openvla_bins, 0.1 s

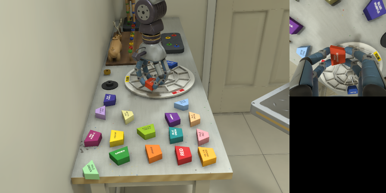R 28 -54 986, 4 84 53, -78 -31 54, 33, tips 18 -24 146, 18 25 146, -18 24 146, -18 -23 146. Base. Camera 550, -5 -84 -54

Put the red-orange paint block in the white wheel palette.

130 127 129 129 141 136 36 128 128 128 128 128 128 128 128 128 128 128 128 128 128 128
